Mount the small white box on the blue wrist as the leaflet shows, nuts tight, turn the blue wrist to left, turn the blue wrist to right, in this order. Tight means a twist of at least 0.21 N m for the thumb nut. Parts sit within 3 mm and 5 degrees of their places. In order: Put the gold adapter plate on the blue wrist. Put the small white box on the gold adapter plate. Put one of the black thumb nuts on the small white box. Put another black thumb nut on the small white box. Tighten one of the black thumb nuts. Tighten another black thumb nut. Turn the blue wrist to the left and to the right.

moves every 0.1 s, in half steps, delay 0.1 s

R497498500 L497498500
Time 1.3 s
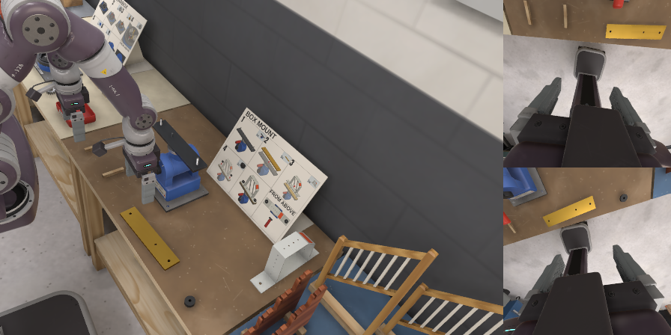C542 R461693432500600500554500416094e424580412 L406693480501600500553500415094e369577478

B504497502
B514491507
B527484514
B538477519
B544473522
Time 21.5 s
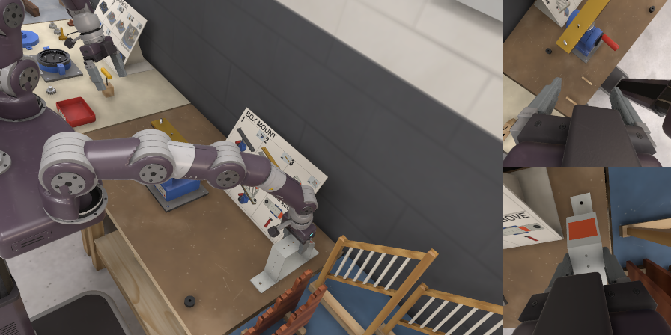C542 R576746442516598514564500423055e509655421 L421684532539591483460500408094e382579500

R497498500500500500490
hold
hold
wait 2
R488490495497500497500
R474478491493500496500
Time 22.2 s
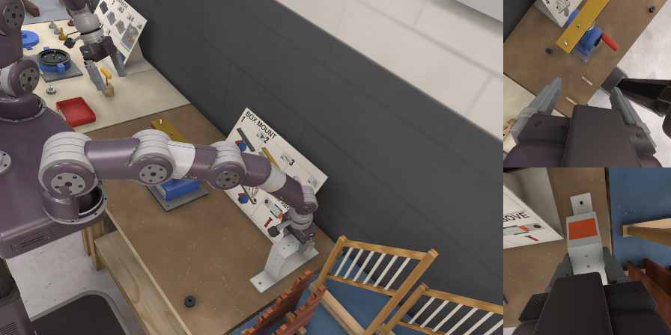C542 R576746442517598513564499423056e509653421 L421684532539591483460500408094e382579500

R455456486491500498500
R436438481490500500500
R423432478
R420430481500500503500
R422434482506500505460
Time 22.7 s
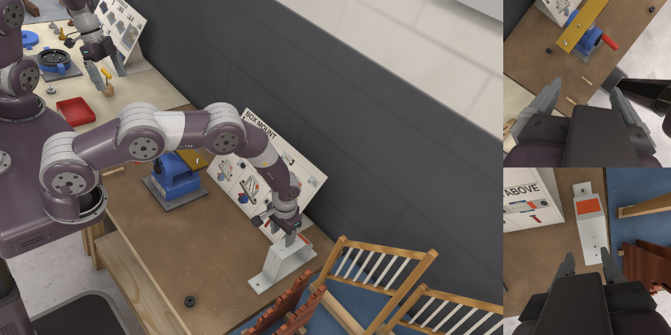C542 R559731437520598508564493423045e502625421 L420684532539590483460500408094e382579500

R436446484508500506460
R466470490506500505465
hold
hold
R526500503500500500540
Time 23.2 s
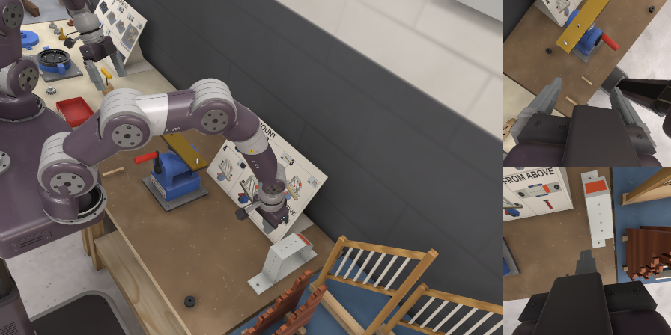C542 R551724435517598512564498423000e498615418 L421684532539591483460500408094e382579500

R553502505501500498540
R578508509502500501540
R592512511503500503540
R568518509503500500540
R533520507501500498516
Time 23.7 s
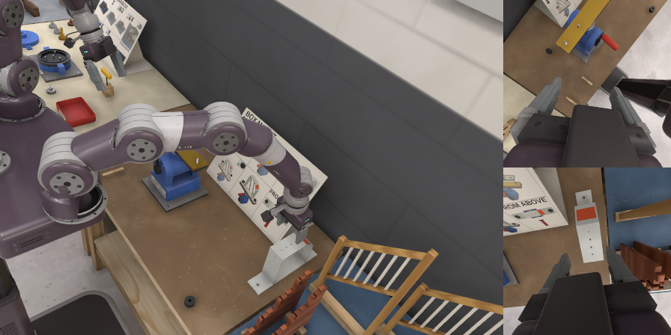C542 R570728438515598513564500423080e506631419 L421684532539591483460500408094e382579500

R510512503
hold
hold
hold
R502512501501500498500
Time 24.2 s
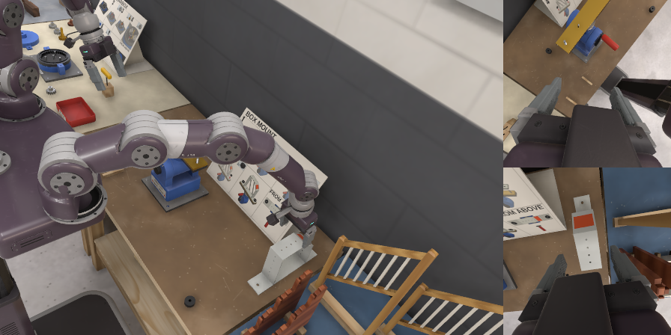C542 R572729438516598513564500423084e507634419 L420684532539590483460500408094e382579500

R505530504501502498500
R505548507
R506560508
R505556507
R503544505
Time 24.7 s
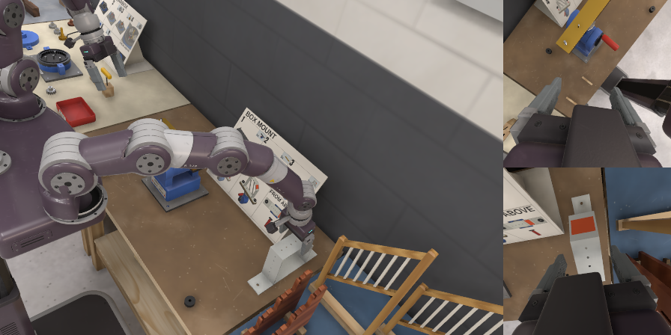C542 R574743440516598513564500423084e509647420 L421684532539591483460500408094e382579500

R502526504
R500512503
hold
hold
R498498499500500497460
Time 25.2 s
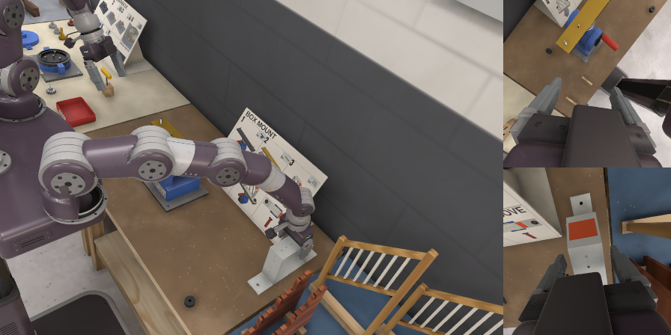C542 R575747441517598513564500423084e509652420 L420684532539590483460500408094e382579500

R498498499501500498460
R497498500500500500460
R497498500500500500490
R496498499500500500490
R496498499500500500490
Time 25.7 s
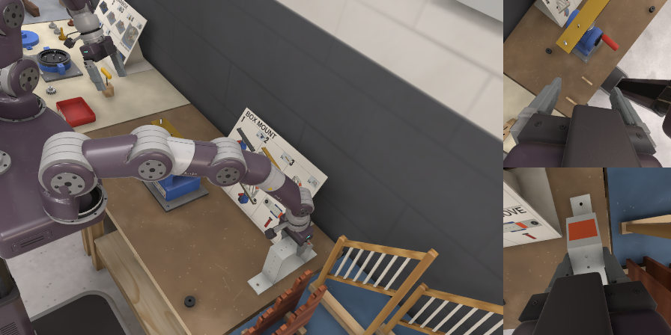C542 R575747441517598514564499423055e509652420 L420684532539591483460500408094e382579500

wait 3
R498498499
hold
hold
R498494499
R497488500
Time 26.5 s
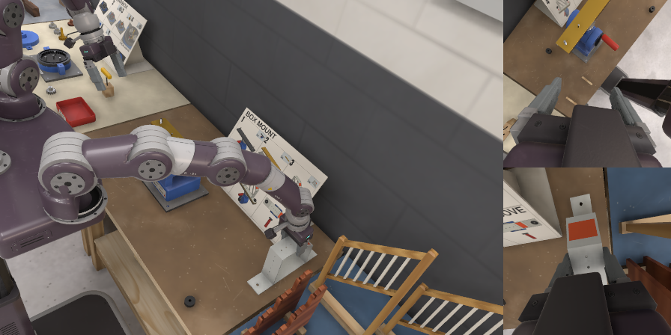C542 R575747441517598513564499423056e509652420 L420684532539590483460500408094e382579500

R494476498498500499500
R488464495497500497500
R469454490494502498500
R446448484493502499500
R424446479494500501500
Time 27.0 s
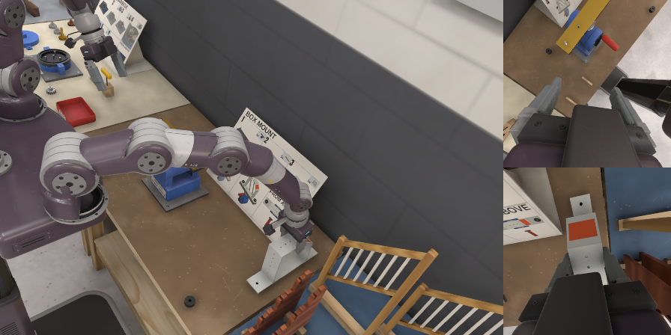C542 R570740439519598510563495422055e506637421 L421684532539591483460500408094e382579500

R410450478
R410456478502500504500
R420462481506498505500
R442472486506498505500
R462482492505500504500
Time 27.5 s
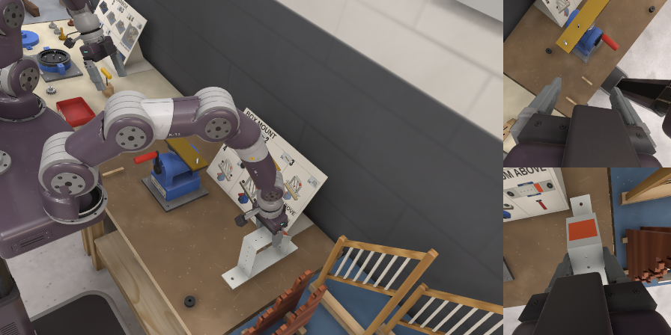C542 R549729434519598512563497423056e497617417 L420684532539591483460500408094e382579500

R481490498
hold
hold
hold
hold
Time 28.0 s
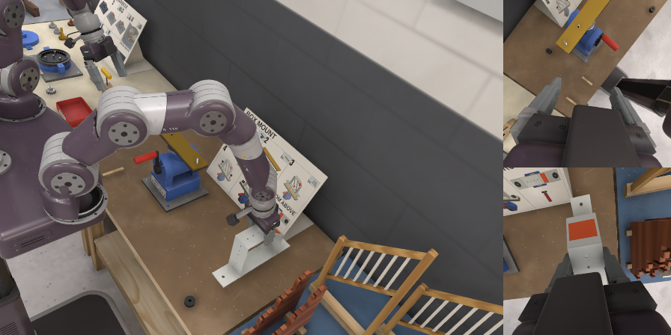C542 R546728433517598513563499423055e497615417 L421684532539591483460500408094e382579500

hold
R496494499
hold
hold
R497494497
R497484497e501486498 L496488499e502490501
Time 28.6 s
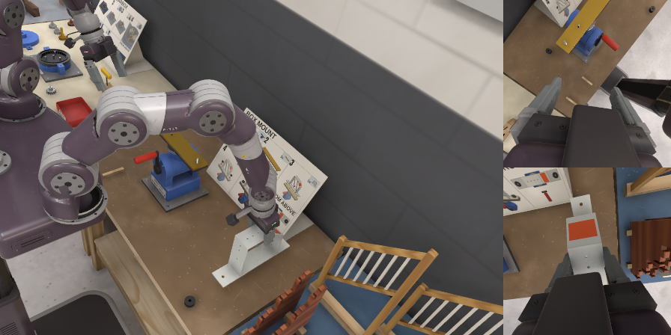C542 R546728433517598513563499423055e496615417 L421684532539591483460500408094e382579500

R496468499e501472498 L496472499e502474501
R497456500e500460500 L496462499e502462504
R497456500e500460500 L496462499e502462504
R498466499e501470498 L497470500e503470503
hold
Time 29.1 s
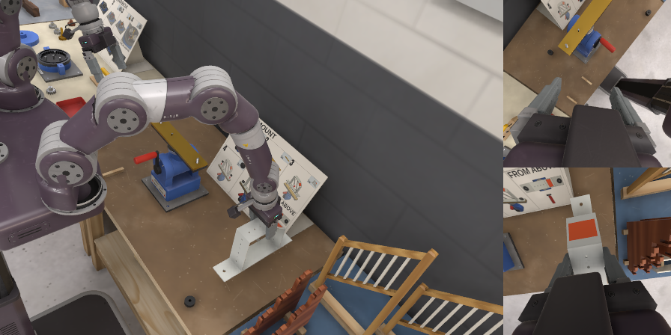C542 R546719433517598513563499423055e497606417 L420676532539591483460500408094e382571500

L498496499
R496494499
hold
hold
R497494500 B500501500
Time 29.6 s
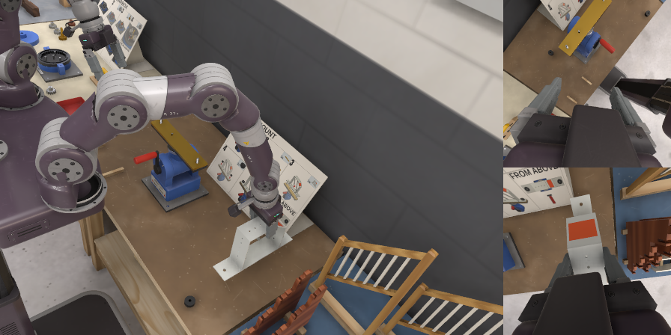C542 R545719433517598513563499423055e497606417 L421675532539591483460500408094e382570500

B501508500
B503522500
B505537500
B506548500
B507554500
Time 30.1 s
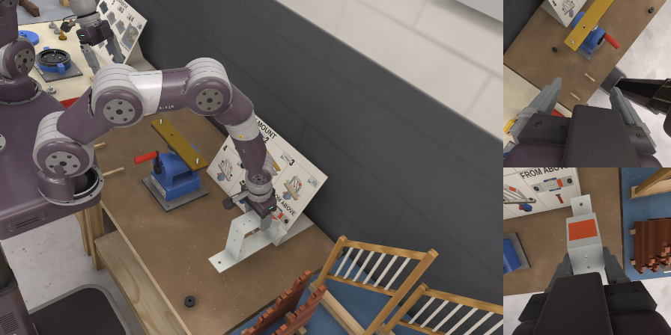C542 R538719445517598513563500423055e489606430 L414675544539591483460500408094e374571513

B507555501
B506551501
B505542500
B504528500
B502513500
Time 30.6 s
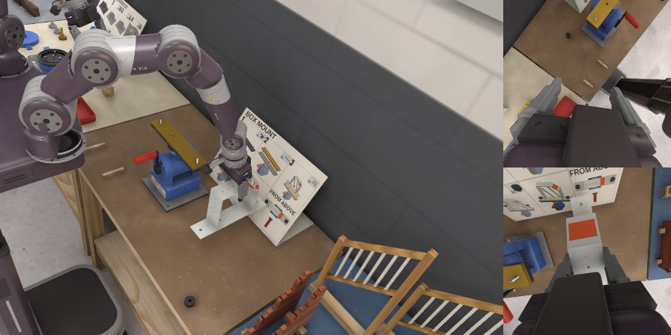C542 R524718468517598513563499423055e476606451 L399676567539590483460500408094e361570533

hold
hold
hold
hold
hold
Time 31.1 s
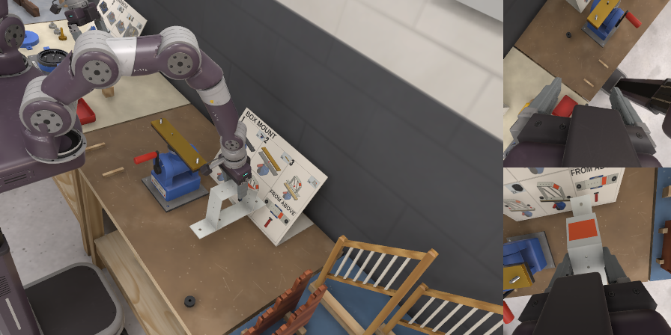C542 R525719467517598513563500423055e476606451 L400675566539591483460500408094e361570534

hold
hold
hold
hold
R490486502500508500500 L504502485
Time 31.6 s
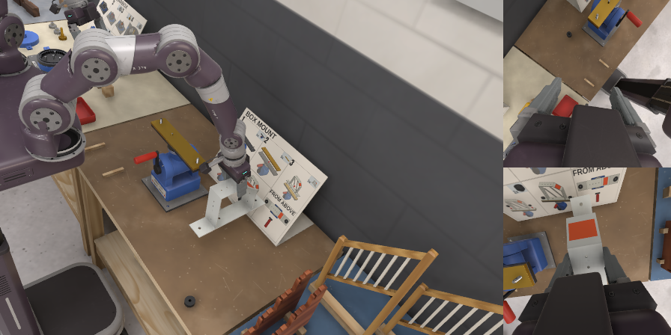C542 R525719468517598513563499423055e476606451 L400675567539591483460500408094e361570534

R481476510499518502500 L513506472
R468460517499532504500 L526512449
R455448520501548506500 L537518430
R442434520499560504500 L547520414
R430426515499566504500 L549520409e523502475
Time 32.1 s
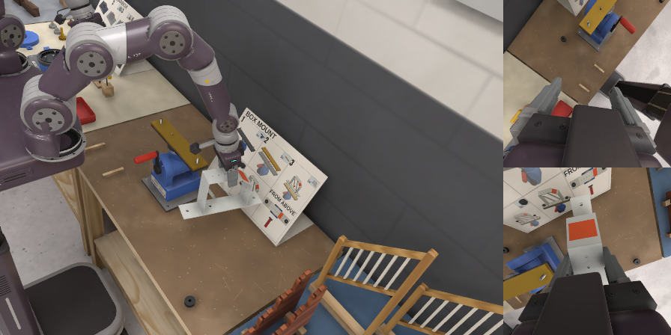C542 R515708472517598505530500405056e468595456 L409680551539591483460500408094e364570528

R421418511499566504500 L547520412e526502478
R417418507499564504500 L542518421e525506479
R419422516499560502500 L531514440e520506482
R425430534498556499500 L519506461498500499500
R433442559498550499500 L507502482
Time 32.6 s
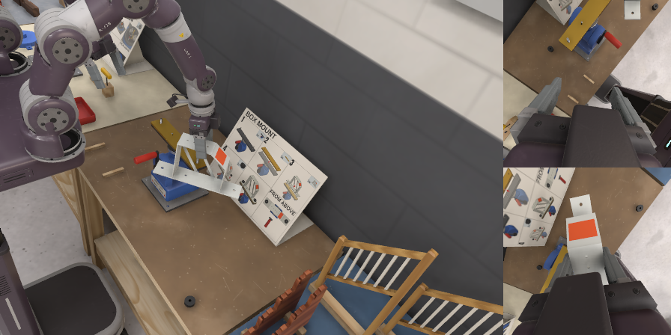C542 R494688476516599494470499405055e447578458 L420684533538591484461500408094e370571523

R441456581498546499500
R450470596498540496500
R458480605500536497500
R460486605500534497500
R464492597501532496500
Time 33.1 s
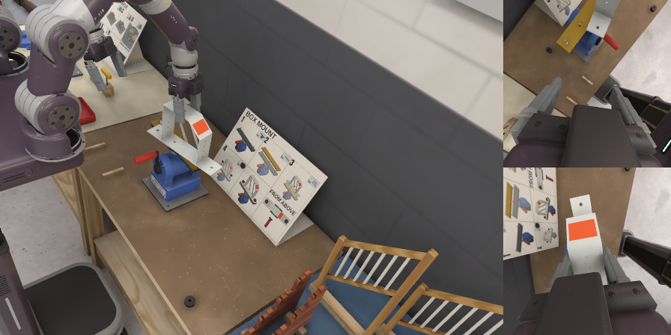C542 R482680502514598485435497424056e439579471 L421685533539591483460500408094e370572523

R468500580501528496500
R473504561503522497500
R481508536501514498500
R489510517501506498500 L498498496
R495508503
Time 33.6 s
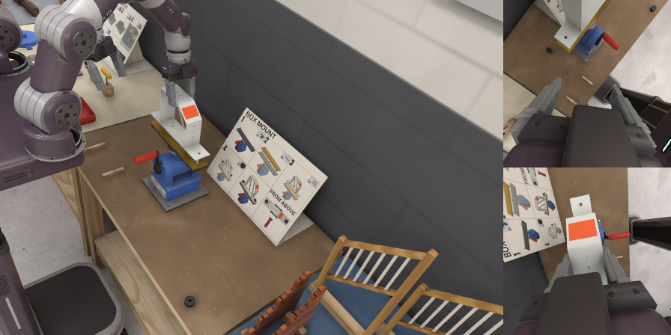C542 R476683517514597482422500437055e438585480 L420685533539591483460500408094e370572523

R497504497500500500500
R497500497
hold
hold
hold
hold
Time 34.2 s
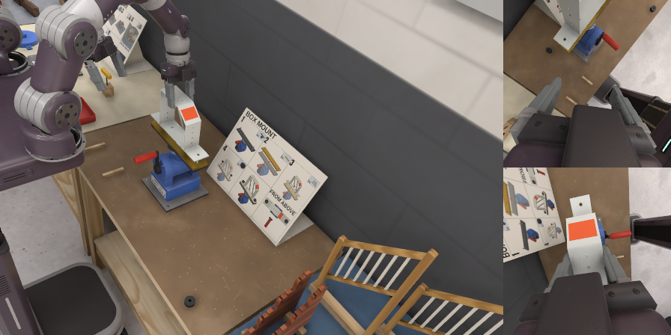C542 R476684517514597482422500437055e438585481 L421685533539591483460500408094e370572523

hold
R500496497 L497498497
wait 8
R498498496
R500500497500502500500
R500504497
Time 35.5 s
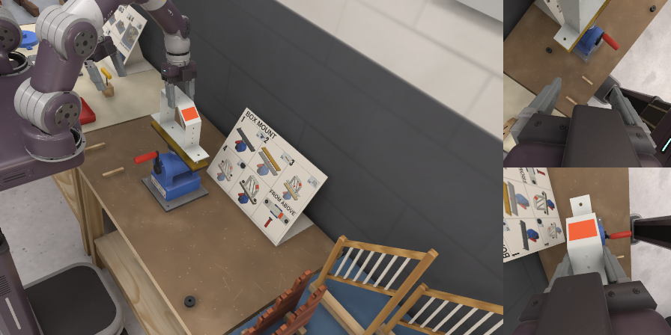C542 R476685516514597482422500437055e439586481 L420684533539591483460500408094e370572523

R500508497
R497508497
R497508497
R497506497
R498502499
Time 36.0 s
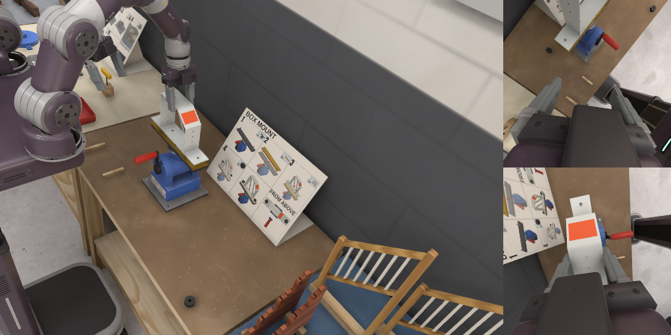C542 R476688516513598482422500438055e440587482 L420684533539591483460500408094e370572523

hold
hold
hold
R497498497
R497502497
R497506497
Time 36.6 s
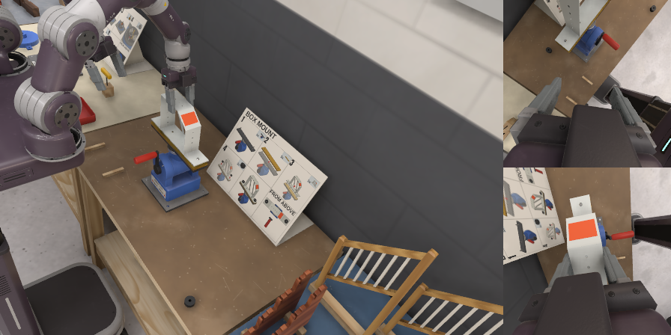C542 R476689516514597482421500438055e440588483 L420684533539591483460500408094e370572523

R498508499
R498506499
R498502499
hold
R498502496500500500522
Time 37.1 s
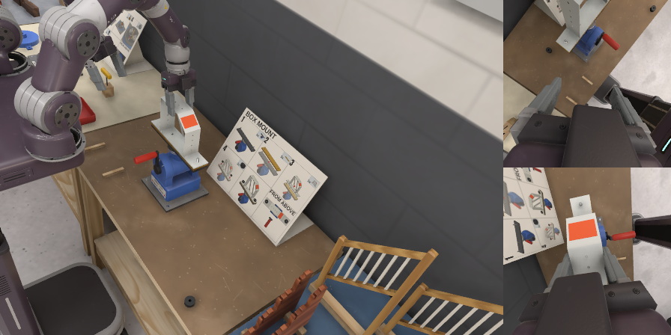C542 R476691516514597482421500438055e440589484 L420684533539591483460500408094e370572523

hold
hold
hold
hold
hold
R498488499 L502506501499492502461
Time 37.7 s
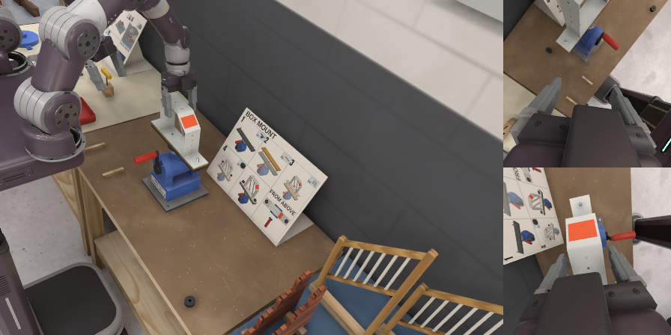C542 R476692516513597482421499438077e440589484 L420684533539591483460500408094e370572523

R500478497502502501500 L508514506495482503500
R503466487502506501500 L516526516486468507500
R507462472502510501477 L525538523481454510500
R513470449503520503500 L531548528479440513500
R518484427505530504500 L536556532476430514500
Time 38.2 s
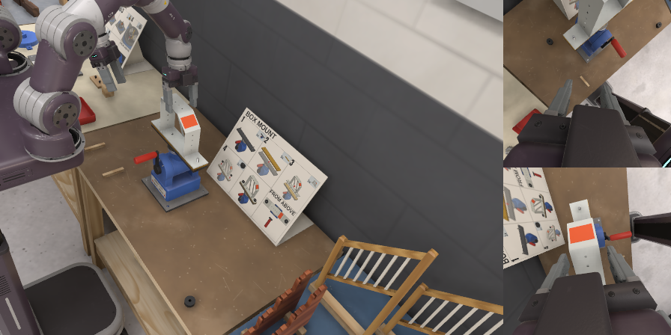C542 R477684512512598483418500443054e440584477 L425692537537591484489487401055e381578531

R522510410508536506500 L539560535473426514500
R526534399511540509500 L539560535473424514500
R524552398511542509500 L540560536474424515500
R522562401511540509500 L540560536474424515500
R521570406509538508500 L540560536474424512500
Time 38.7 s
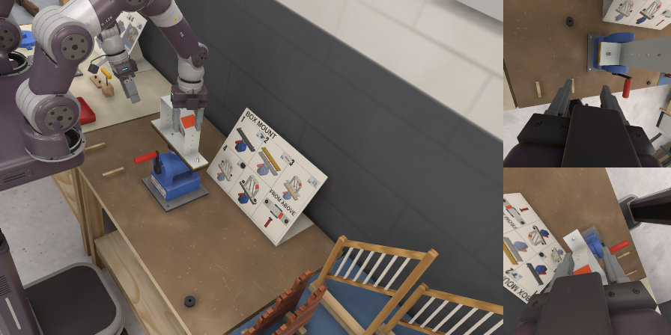C542 R484692487499600490403496476054e450584464 L436709547535593485557467425055e398592543

R522572407506538505500 L540560536475424511500
R522572407505538504500 L540560536477424512500
R522574407502538501500 L540560536476424514500
R522576407499538502500 L542562534476422514500
R522574407499536502500 L545562534477422512500
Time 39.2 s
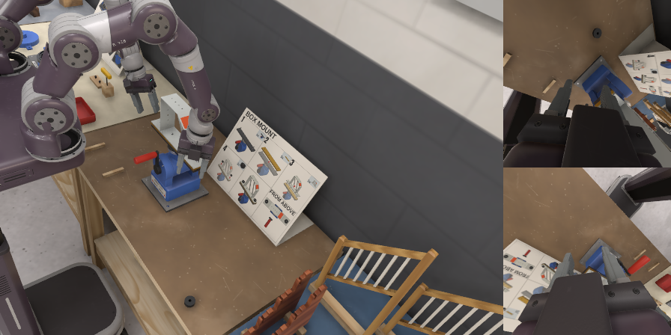C542 R491713462491600498401492512054e467596452 L447727557532594486594467491055e410609552

R523574405497536500500 L545562534478422511500
R523574405496538502500 L543560533478424511500
R522574407495536503500 L544560531478424511500
R521574406490536502500 L544562531478422511500
R521574406482536503500 L543562530480426509500
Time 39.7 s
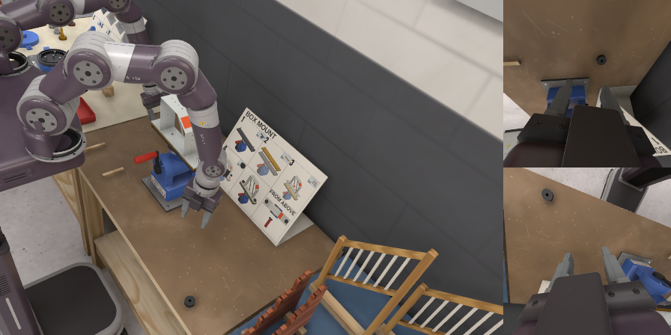C542 R499734436487599499412488545054e480615435 L459745565530595488576484563055e417630556

R521574406476534504500 L540560527482432509500
R518574409473532504500 L533552522486446507500
R514574413472532506500 L524542515489460504500
R510564428476526504500 L516530508494476501500
R505552447483518502500 L507518504500488500500
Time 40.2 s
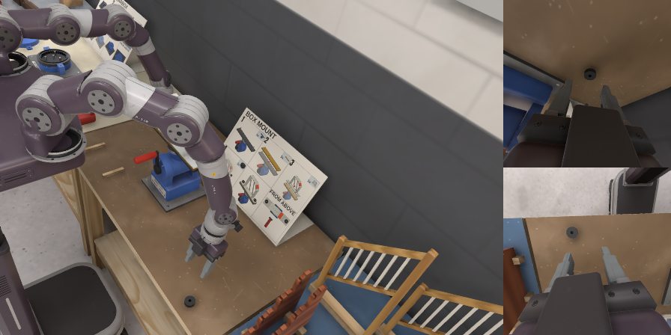C542 R504754411478596485432496573054e485639424 L468760570528595489536501593055e419649555

R500536469489510501500 L502506501501496498500
R497522485 L499500502
hold
R499500502498500499500
R499498502
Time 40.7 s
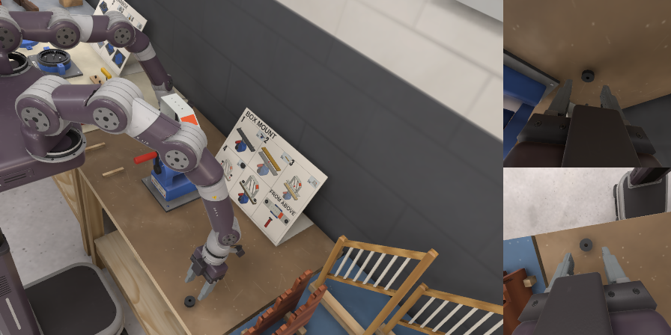C542 R504762405476595480437500577054e485647423 L469762571529595490533500594055e419650555

hold
hold
hold
L496498502
R497496503
hold
